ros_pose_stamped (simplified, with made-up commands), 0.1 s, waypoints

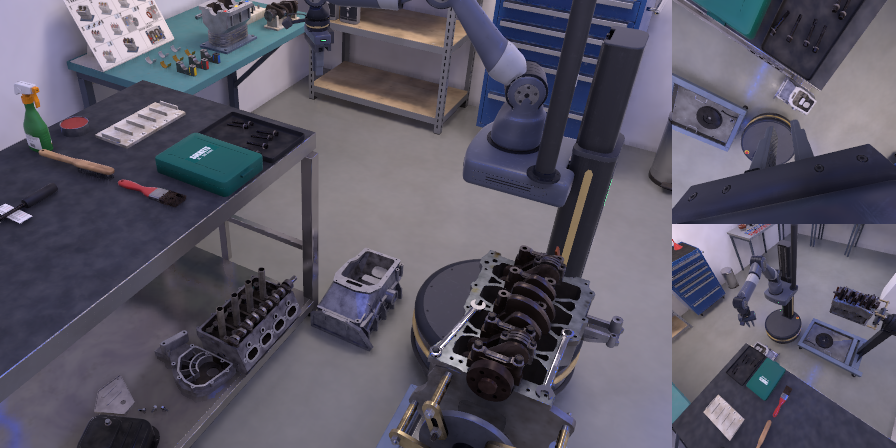R 628 178 1082, 0 -1 -100, 72 -70 0, 22. Base. Camera -251 1767 1864, 36 -72 -60, -89 -46 2
pose: {position: {x: 0.6283, y: 0.1783, z: 1.0823}, orientation: {x: 0.921, y: 0.390, z: -0.003, w: 0.002}}
gripper: {position: 0.0218}
base: {forward: 0.0000, left: 0.0000, turn_left: 0.000}

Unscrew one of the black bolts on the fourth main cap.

pose: {position: {x: 0.6277, y: 0.1785, z: 1.0831}, orientation: {x: 0.921, y: 0.390, z: -0.003, w: 0.002}}
base: {forward: -0.0276, left: 0.0005, turn_left: 0.000}
